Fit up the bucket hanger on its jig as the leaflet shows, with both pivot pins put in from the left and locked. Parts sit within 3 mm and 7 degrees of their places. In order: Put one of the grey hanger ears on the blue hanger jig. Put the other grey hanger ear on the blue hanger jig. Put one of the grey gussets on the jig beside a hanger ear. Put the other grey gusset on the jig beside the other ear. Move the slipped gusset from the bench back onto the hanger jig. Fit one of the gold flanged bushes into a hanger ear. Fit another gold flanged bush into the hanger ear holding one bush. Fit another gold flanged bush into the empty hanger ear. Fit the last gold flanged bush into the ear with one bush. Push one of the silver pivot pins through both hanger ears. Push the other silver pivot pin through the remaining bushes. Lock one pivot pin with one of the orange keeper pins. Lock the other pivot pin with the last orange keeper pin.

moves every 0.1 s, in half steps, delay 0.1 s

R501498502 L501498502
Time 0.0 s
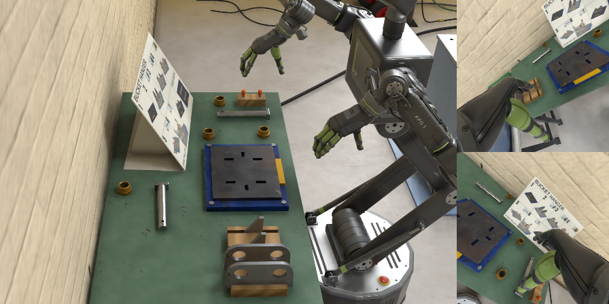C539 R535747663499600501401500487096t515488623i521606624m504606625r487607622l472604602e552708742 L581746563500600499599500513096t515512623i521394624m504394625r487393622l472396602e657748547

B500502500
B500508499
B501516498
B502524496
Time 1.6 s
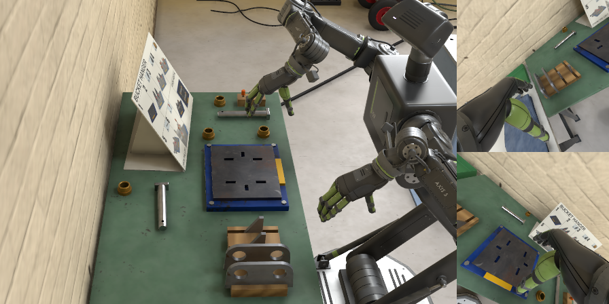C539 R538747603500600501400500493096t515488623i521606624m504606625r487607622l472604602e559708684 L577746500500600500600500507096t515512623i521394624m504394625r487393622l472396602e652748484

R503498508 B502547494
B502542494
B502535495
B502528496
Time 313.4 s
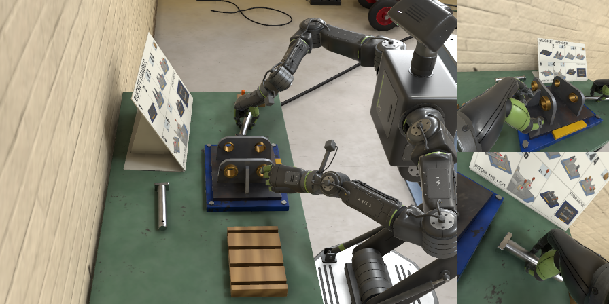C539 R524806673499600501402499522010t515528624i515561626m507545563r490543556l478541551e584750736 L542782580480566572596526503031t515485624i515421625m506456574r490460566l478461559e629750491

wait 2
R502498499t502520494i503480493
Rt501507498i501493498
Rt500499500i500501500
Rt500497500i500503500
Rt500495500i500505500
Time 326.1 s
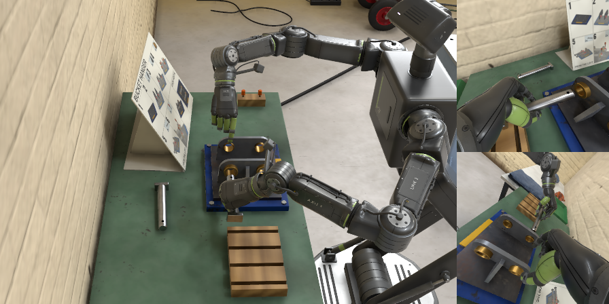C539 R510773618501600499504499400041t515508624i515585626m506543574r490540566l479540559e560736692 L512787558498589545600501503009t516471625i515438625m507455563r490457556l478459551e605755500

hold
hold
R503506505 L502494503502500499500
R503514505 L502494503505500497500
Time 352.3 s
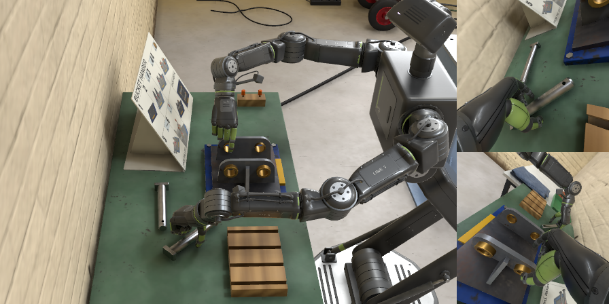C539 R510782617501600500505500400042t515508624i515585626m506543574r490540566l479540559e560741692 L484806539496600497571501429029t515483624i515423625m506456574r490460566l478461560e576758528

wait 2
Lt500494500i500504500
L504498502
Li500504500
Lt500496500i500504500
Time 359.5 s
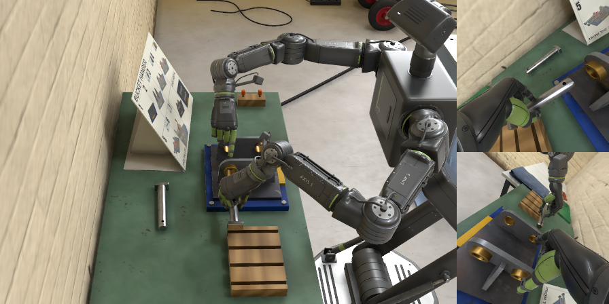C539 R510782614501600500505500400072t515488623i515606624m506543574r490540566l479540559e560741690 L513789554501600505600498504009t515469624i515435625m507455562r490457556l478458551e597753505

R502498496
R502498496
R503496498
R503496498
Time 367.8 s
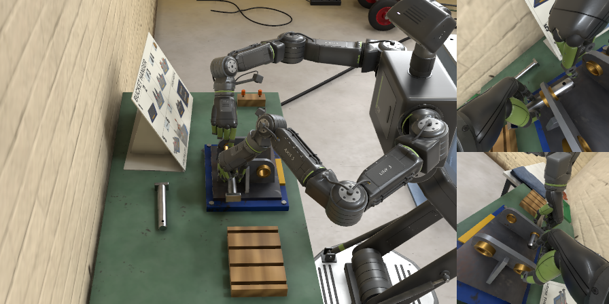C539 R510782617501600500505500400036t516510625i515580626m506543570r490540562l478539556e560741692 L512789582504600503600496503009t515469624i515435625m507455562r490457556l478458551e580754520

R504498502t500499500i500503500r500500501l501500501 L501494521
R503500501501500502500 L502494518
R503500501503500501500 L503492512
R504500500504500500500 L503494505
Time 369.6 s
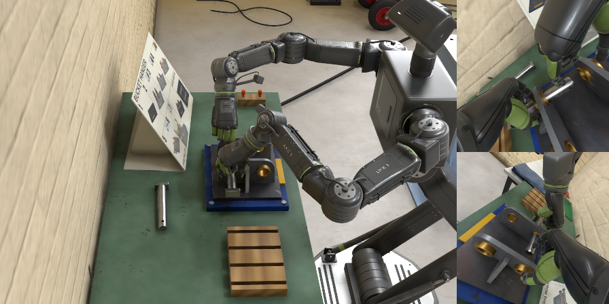C539 R510782617500600503505503400042t515508625i515586625m506544574r490540566l479539559e560741691 L512789587503600503600497503026t515481624i515423626m507456566r490457558l478459552e578755523

Lm499499505r500503504l501501504
Lr500501505l501501504
hold
Lm500500501r500500502
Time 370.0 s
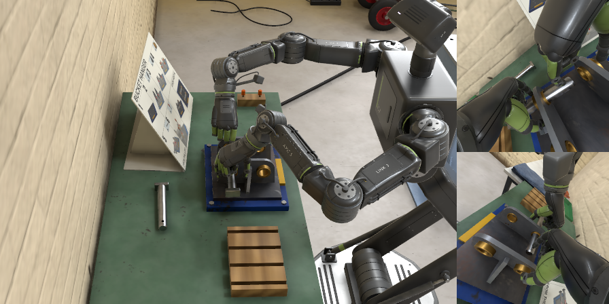C539 R510782617500600503505503400042t515508625i515585625m506544574r490540566l479539559e560741690 L512789587503600503600497503038t515490624i515416625m506456573r490460563l479461558e578755523

Lr500500501l500500501
Lr500500501
L502498496503498501500
L502498489510498501500
L503498482516500502500
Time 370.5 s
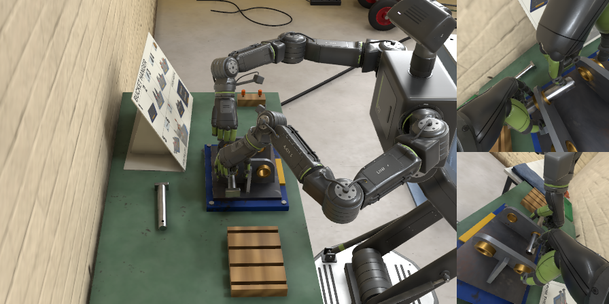C539 R510782617500600503505503400042t515508625i515586625m506544574r490540566l479539559e560741690 L512789586503600505600497504038t515490624i515416625m506456574r490460566l479461560e579755523

Ri501499501 L502498473521500503500
L501498468525500503500
L503498467524500501500
L504498469524500501500
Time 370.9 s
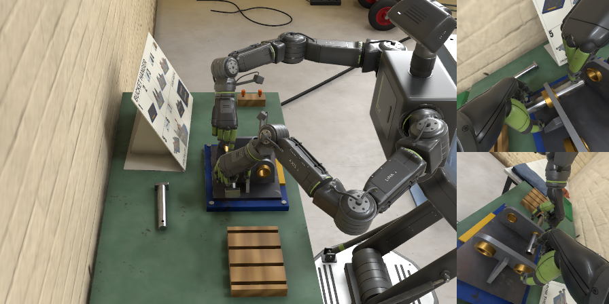C539 R510782617500600503505503400041t515508625i515585626m506544574r490540566l479539559e560741691 L512789581502598521600498503038t515490624i515416625m506456574r490460566l479461560e585758515

L502500470525500503500
L502500470524500504500
Ri500500499 L502498470524500504500
L502498470525500503500
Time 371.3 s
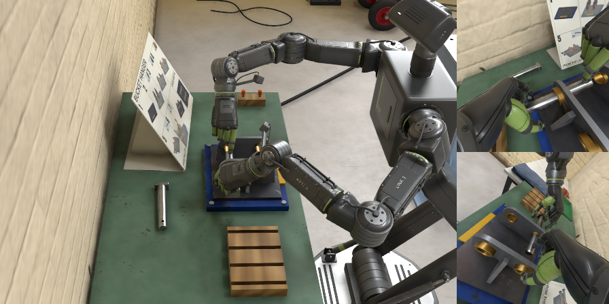C539 R510782617500600503505503400041t515508625i515585626m506544574r490540566l479539559e560741690 L512789574500592538600499503038t515490624i515416625m506456574r490460566l479461560e594760508

L501500468525500503500
L502500473523500502500
L502500477518500503500
L501498487511500502500
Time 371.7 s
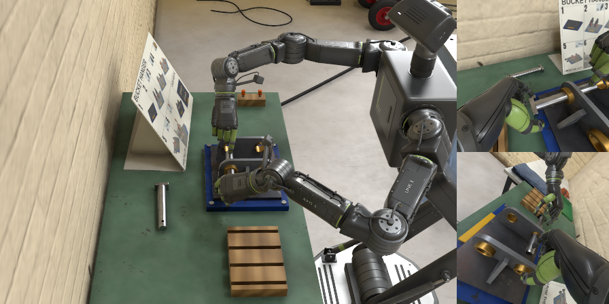C539 R510782617500600503505503400041t515508625i515585625m506544574r490540566l479539559e560741690 L512789568499584555600500503038t515490624i515416625m506456574r490460566l479461560e602762503

L502498496
hold
Ri500500501
hold
hold
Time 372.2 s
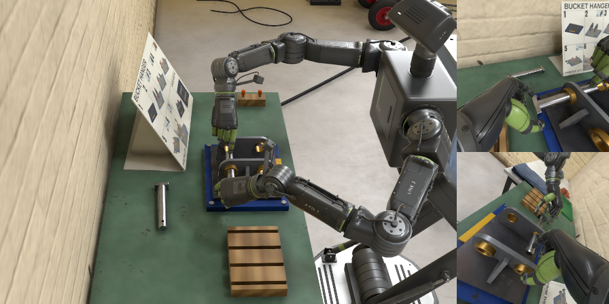C539 R510782617500600503505503400042t515508625i515585625m506544574r490540566l479539559e560741691 L512789567498582557600501503038t515490624i515416625m506456574r490460566l479461560e604762502

Ri499500500
hold
hold
hold
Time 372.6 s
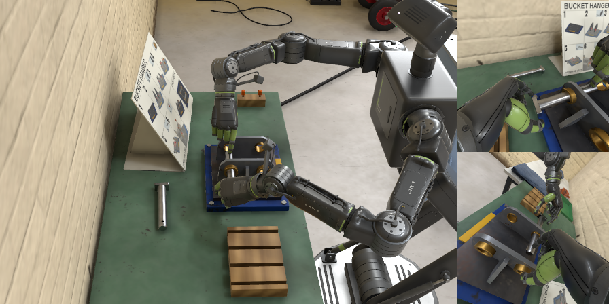C539 R510782617500600503505503400041t515508625i514585626m506544574r490540566l479539559e560741691 L512789567498582557600501503038t515490624i515416625m506456574r490460566l479461560e604762502

L504496502
Ri501500499 L504494502
L504494502
hold
hold
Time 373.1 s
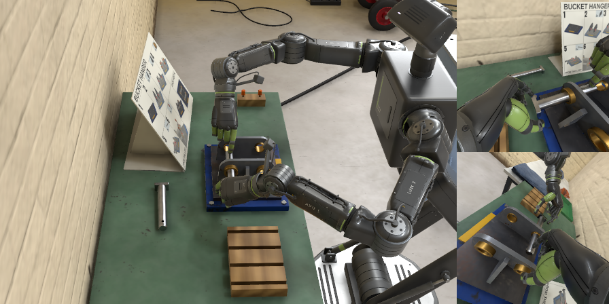C539 R510782617500600503505503400042t515508625i515586625m506544574r490540566l479539559e560741690 L513789567498582557600501503038t515490624i515416625m506456574r490460566l479461560e604762502

Lt500495500i500505500
hold
Lt500495500i500505500
Ri500499501 Lt500496500i500505500
Lt500496500i500505500
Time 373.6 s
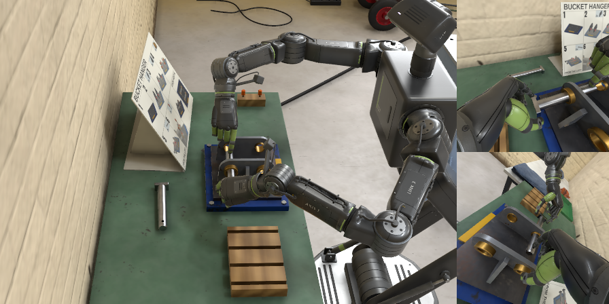C539 R510782617500600503505503400042t515508625i515586625m506544574r490540566l479539559e560741690 L513789567498582557600501503031t515485624i515422625m506456574r490460566l479461560e604762502

Li500505500
Lt501496500i500505500
Li500505500
Lt501500500i500501500
Lt500490499i501511498m500500499r500500499l500500499
Lt501479495i502522494m500500497r500500497l501500497
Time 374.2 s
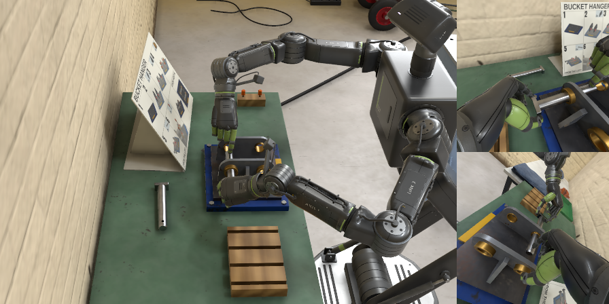C539 R510782617500600503505503400041t515508625i515585626m506544574r490540566l479539559e560741690 L512789567498582557600501503025t515482624i515427626m506456574r490460566l479461560e604762502

Lt502470491i504530490
Lm500500497r500500497l501499497
Lt503470491i505530489m500500497r500500497l501500497
Li504531489m500500497
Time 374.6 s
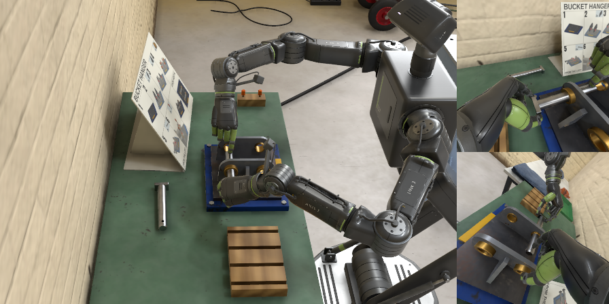C539 R510782617500600503505503400041t515508625i515585626m506544574r490540566l479539559e560741691 L513789567498582557600501503021t515479624i516428625m506456570r490460562l479461556e604762502

Lt502471491m500500497r500500497l500500498
L502498503500500500500
Ri501500500 L502498503m500500497r500499497l500499498
L502496503
L502494506m501500497l500499498
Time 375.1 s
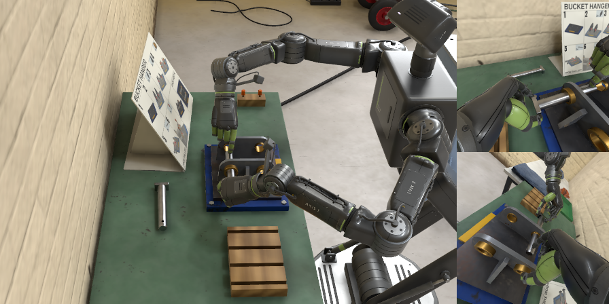C539 R510782617500600503505503400042t515508625i515585626m506544574r490540566l479539559e560741691 L512789567498582557600501503021t515479624i515429625m506456566r490460559l479460553e604762502

L500494512m500499498r499499498
Ri500501500 L501496516e492496503
R504496502494500499500 L502496518
R505494504490500499500 Lt504470491r500498499l500499499
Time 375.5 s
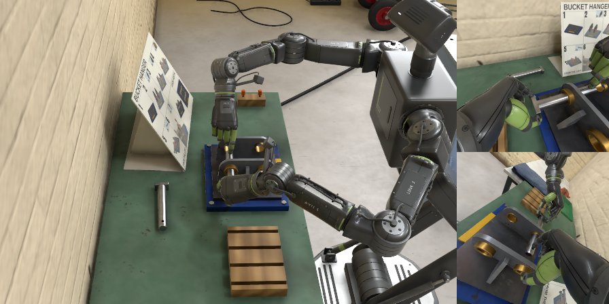C539 R510782617500600503505503400041t515508625i516584626m506544574r490540566l479539559e560741690 L512788568498582557600501503022t514479624i515429625m506455563r490459557l479459551e604761502

Ri499500500 L503498508
L503498505
R503496501
hold
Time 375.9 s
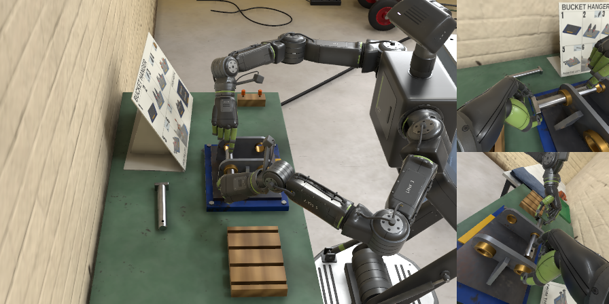C539 R511782617501600499505499400042t515508625i515585626m506544574r490540566l479539559e560742692 L512788570498582557600501503022t514479624i515429625m506455563r490457556l478458551e603761503

hold
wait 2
L503496508
L502496511
L501496513
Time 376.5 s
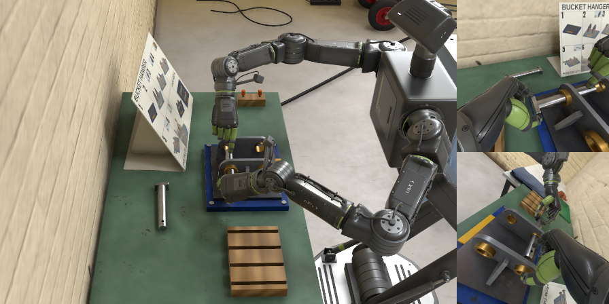C539 R511782617501600499505499400042t515508625i515585626m506544574r490540566l479539559e560742692 L512788570498582557600501503022t514479624i515429625m506455563r490457556l478458550e603761503

L503498515
L503498515
L503498515
L503498515
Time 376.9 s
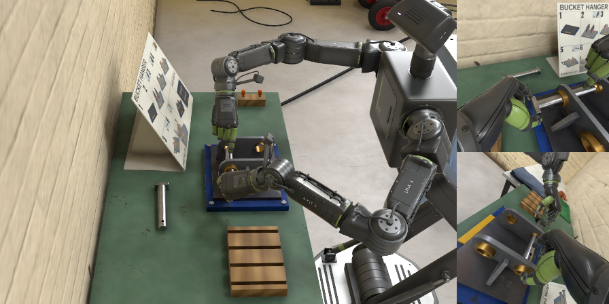C539 R511782617500600499505499400042t515508625i515585626m506544574r490540566l479539559e560742692 L512788572498582557600501503022t514479624i515429625m506455563r490457556l478458550e602762503

L502498518
L502498518
L503498515
L503498515
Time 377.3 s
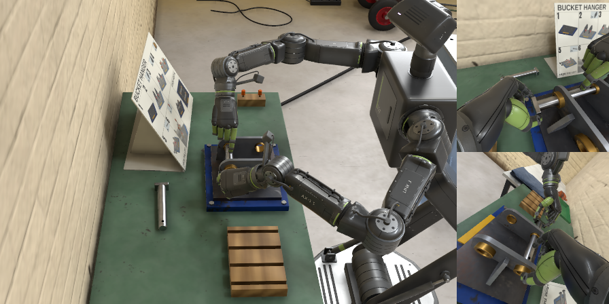C539 R511782617500600499505499400042t515508625i515585626m506544574r490540566l479539559e560742692 L512788575498582557600501503022t514479624i515429625m506455563r490457556l478458550e600762504

L503498515
L503498515
L503498515
L503498515
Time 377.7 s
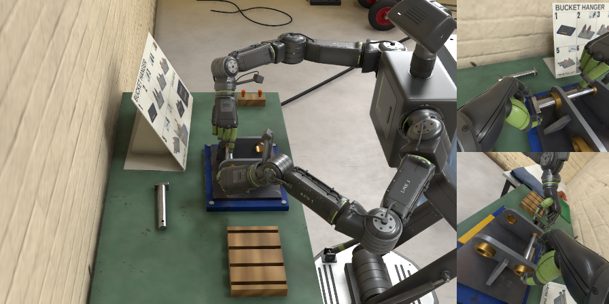C539 R511782617501600499505499400042t515508625i515585626m506544574r490540566l479539559e560742692 L512788577498582557600501503022t514479624i515429625m506455563r490457556l478458550e599763505

L503498515
Rt500501500 L503498515
L503498515
L503498515
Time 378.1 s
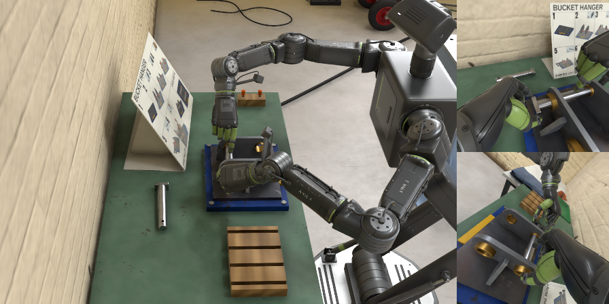C539 R511782617501600499505499400042t515508625i515585626m506544574r490540566l479539559e560742692 L512788580498582557600501503022t514479624i515429625m506455563r490457556l478458550e598763506

L501498516
L501498516
L503498515
L503498515
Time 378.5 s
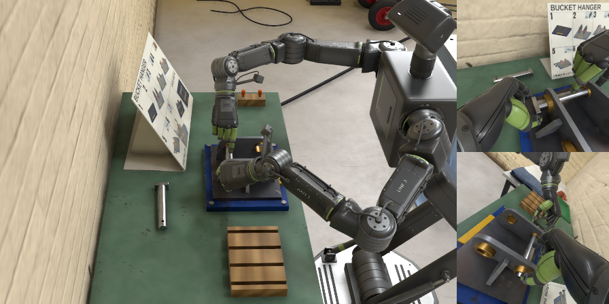C539 R511782617500600499505499400042t515508625i515585626m506544574r490540566l479539559e560742692 L512788582498582557600501503022t514479624i515429625m506455563r490457556l478458550e597764507

L503498515
Rt499502500 L503498515
L503498515
L503498515
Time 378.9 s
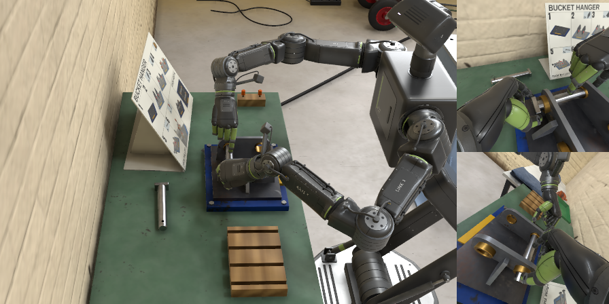C539 R511782617501600499505499400042t515508625i515585626m506544574r490540566l479539559e560742692 L512788584498582557600501503022t514479624i515429625m506455563r490457556l478458550e595764508

L503498515
Rt500502499 L503498512
L504498509
hold
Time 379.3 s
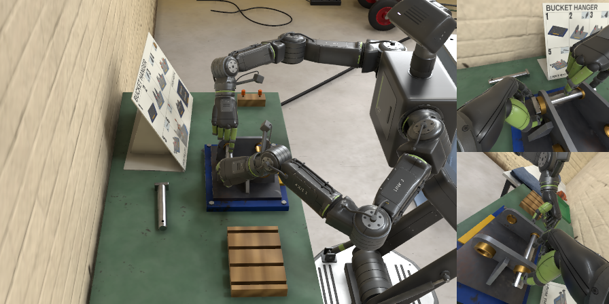C539 R511782617501600499505499400041t515508624i515585626m506544574r490540566l479539559e560742692 L511788587498582557600501503022t514479624i515429625m506455563r490457556l478458550e594764509

Lt505470491i504530490
hold
hold
R502494511494500499500t500501501i500489500
R501492521490500499500
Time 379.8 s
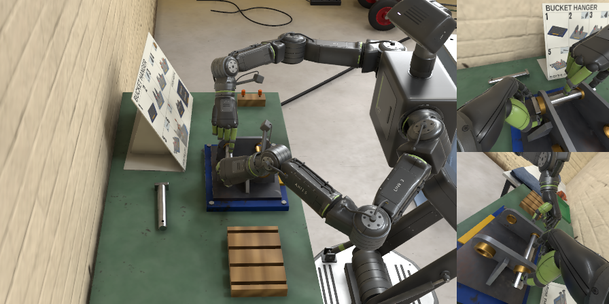C539 R511782617501600499505499400040t515509624i515585626m506544574r490540566l479539559e560742692 L512788587498582557600501503022t514479624i514428625m506455563r490457556l478458550e594764510

R500492526488500500500i500489500e505504526
R499492524488500500500t501506500i501498499
R500494522488500500500t501515499i501491498m500500498r500501498l500501499
R502496518490500499500t500509500i500497500m499500500r499500500l500501500
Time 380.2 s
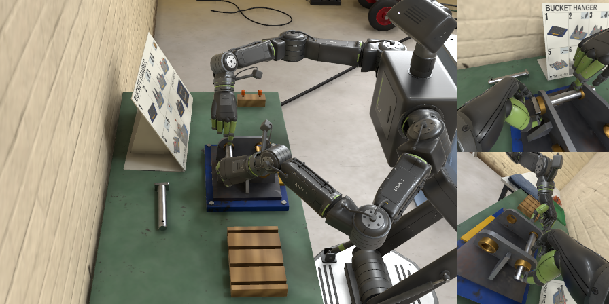C539 R510780621501600490505490401031t515513624i515574625m506544574r490540566l479539559e561743698 L512788587498582557600501503022t514479624i514428625m506455563r490457556l478458550e594764510

R501498513494500499500t500503500i500495500m500500499
R502502506497500499500t500511498i501487497m500500498r500500499l500500499
Rt500503500i500498500m500500501r500500501l500500501
R503502501t501512498i501491498m500500499r500500499l500500499
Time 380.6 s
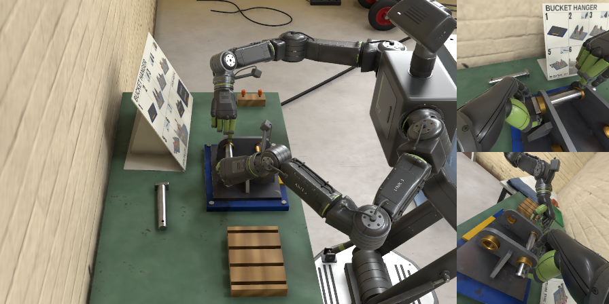C539 R510781623501599486505486401014t515525623i516564624m506543572r490540565l479539558e562745701 L512788587498582557600501503022t514479624i514428625m506455563r490457556l478458550e594764509

R502504503t500497501i499508502m500500502r500500501l500500501
Ri499508501
Ri498510501
Ri500502500
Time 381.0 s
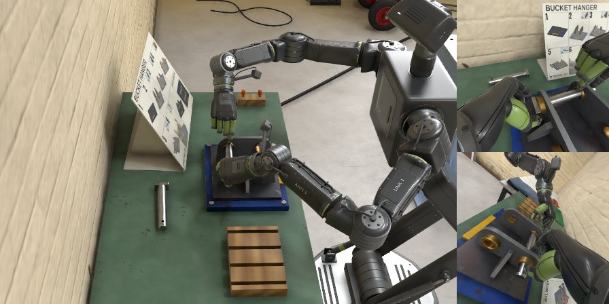C539 R510782623501599486505486401018t515525624i515571626m506543574r490540566l478539559e562746701 L512788587498582557600501503022t514479624i514428625m506455563r490457556l478458550e594764510

Ri500499500
Ri500497500
Rt500505500i500495500
Rt500505500i500494500
Ri500494500
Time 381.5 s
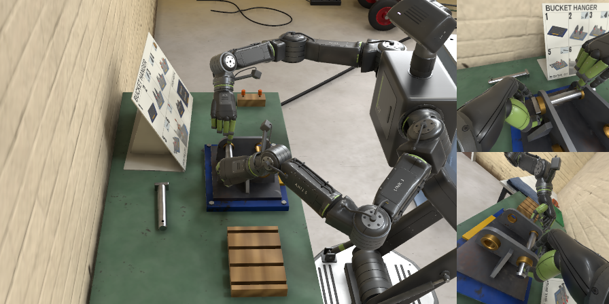C539 R510782623501599486505486401016t515525624i515570626m506543574r490540566l478539559e562746701 L512788587498582557600501503022t514479624i514428625m506455563r490457556l478458550e594764510

Rt500504500i500494500
Rt500504500i500494500
Rt500504500i500499499
R502500503t500504500i500500499
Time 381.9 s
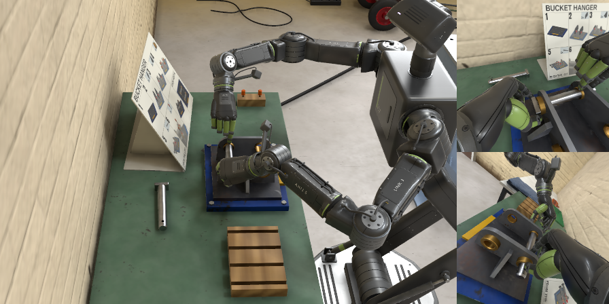C539 R510782623501599486505486401009t515530624i515565626m506543574r490540566l478539559e562746700 L512788587498582557600501503022t514479624i514428625m506455563r490457556l478458550e594764510

Rt500502499i501493498
Rt500505498i501488498m500500498r500500498l501500498
Rt500509497i502484496m500500497r500500497
Rt501510497i502487496m500500497r500500497l501500497
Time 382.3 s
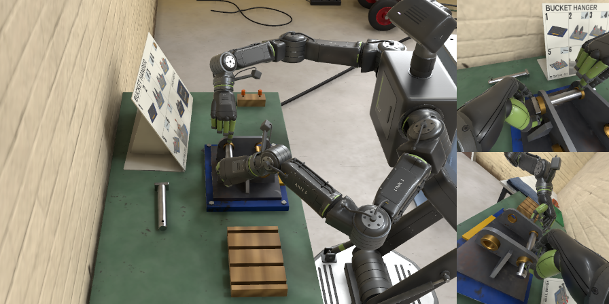C539 R510782623501599486505486401006t515532624i515563626m506543573r490540565l479539558e562746700 L512788587498582557600501503022t514479624i514428625m506455563r490457556l478458550e594764510

Rm500500497r500500497
Rt501508498m500500497r500500497l501500498
Rm500500497r500500497l500500498
Rm500500497r500500497l500500498
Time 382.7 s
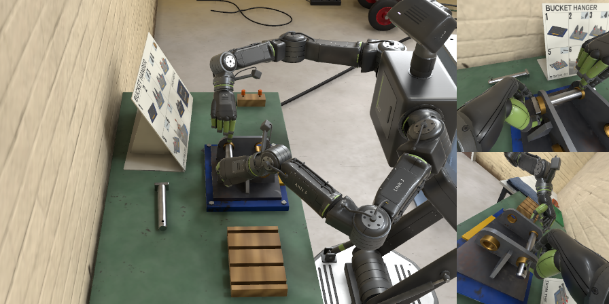C539 R510781623501599486505486401003t516535623i515562625m506544569r490540561l479539556e562746700 L512788587498582557600501503022t514479624i514428625m506455563r490457556l478458550e594764510

Rm500500497r500501497l500500498
Rm500500497r500501497l500501498
Rm500500497l500501498
Rm500500497r500501498
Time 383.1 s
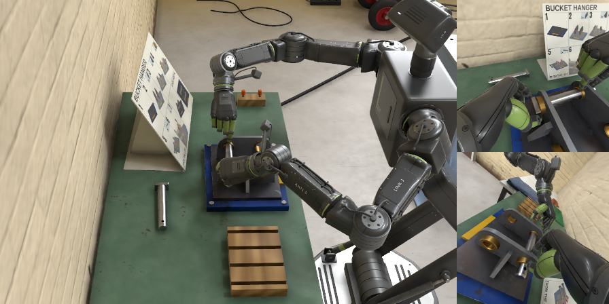C539 R510781623501599486505486401003t516535623i515562625m506544566r490541558l479540553e562746700 L512788587498582557600501503022t514479624i514428625m506455563r490457556l478458550e594764510

Rm500501498l500501499
Rr499501499l500501499
Rt500506498m500501499r499501499l500501499
Rr499502499
hold
Ri502488497r500501500
hold
hold
Ri502488496
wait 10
Lt504470491
hold
hold
hold
hold
hold
hold
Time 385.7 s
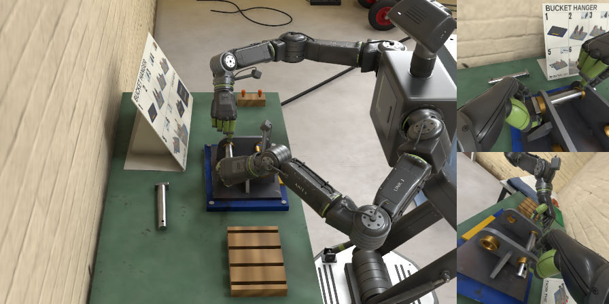C539 R510781623501599486505486401003t516535623i515561626m507545562r490543556l478542551e562746700 L512788587498582557600501503022t514479624i514428625m506455563r490457556l478458550e594764510

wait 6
Rt501506498
hold
hold
hold
Ri501489497 Lt504472491i505529491
Rt500503499i500495498 Lt501486497i502514497
Rt500499500i500501500 Lt500501500i500499500
Rt500497500i500502500 Lt500503500i500498500
Rt500495500i500504500 Lt500504500i500496500
Rt500488501i500509499m500499503r500498502l500499502 Lt501505500i501496500m500501503r500502502l500501502
Rt500486501i500509499m500499504r500497504l500499503 Lt501503500m500500506r500501504l500501503
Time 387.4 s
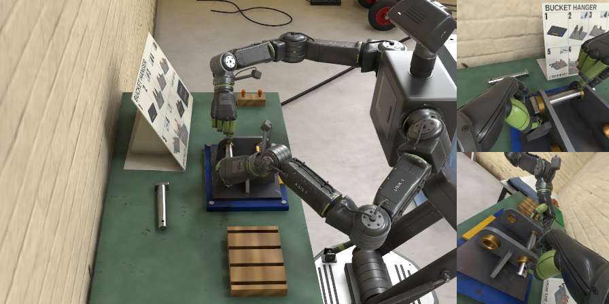C539 R510782623501599486505486401009t516531623i515566626m507545562r490543556l478542551e562746700 L512788587498582557600501503027t513482624i514424625m506455563r490457556l478458551e594764510

Rt499492501m500500506r500498507l501498506 Li500499500m500500506r500503504l501502506
Ri500502500m500500506l501499504 Lt501500500m500500506r500501506l500500504
Ri500499501m500500506r500500503l500500503 Li500501500m500501505r500501503l500500502
Rt500500501m500499505r500500502l500500502 Lr500500502l500500502
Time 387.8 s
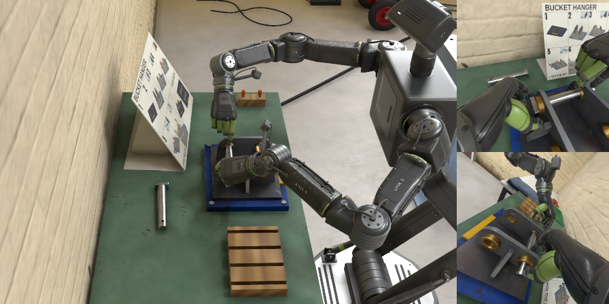C539 R510782623501599486505486401023t515521624i515574625m507544570r490541563l478540557e562746700 L512788587498582557600501503030t515484624i514422625m506456571r490460562l478460556e594764510

Ri500499500r500500502 Lm500500502r500500502
Rr500500502 L501498502
Rm500500501r500500502l501500501 Lm500500501r500500502l500500502
Lr500500502
Ll501500501
Rl500499501 Ll501501501
hold
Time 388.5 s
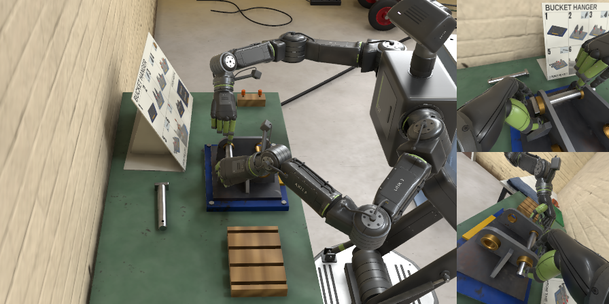C539 R510782623501599486505486401021t515521625i515573625m507543574r490540566l478539560e562746700 L512788587498582557600501503029t515484624i515423625m506457574r490460566l479461560e594764510

hold
hold
Rt500500499
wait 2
R503490501 L503490493
R504480502 L503482486
R504460502t500500501 L503470479
R501444502 L504458476
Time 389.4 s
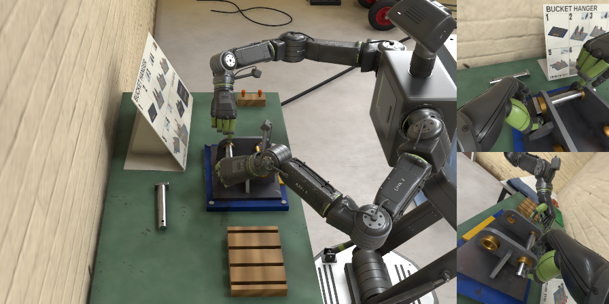C539 R510780623501599486505486401021t515521624i515573625m507543574r490540566l478539560e562745700 L512786586498582557600501503029t515484624i515423625m506457574r490460566l479461560e595764509

R501440502 L501440483
R504450502 L500428493
R503470501 L503432501
L502448503
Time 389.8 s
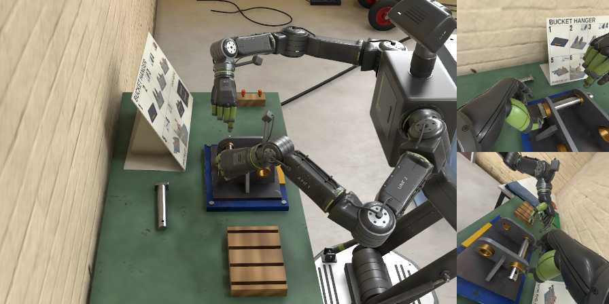C539 R510769623501599486505486401022t515521625i515573625m507543574r490540566l478539560e562740699 L512775582498582557600501503029t515484624i515423625m506457574r490460566l479461560e595759508

L502470503
L501488502
hold
hold
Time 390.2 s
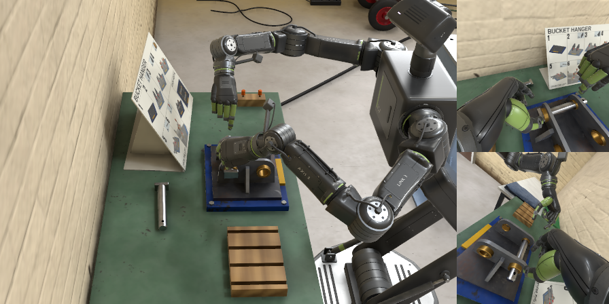C539 R510768623501599486505486401021t515521625i515573625m507543574r490540566l478539560e561739699 L512768582498582557600501503029t515484624i515423625m506457574r490460566l479461560e593756508

B501500501
B506499510
B514498527
B523498545
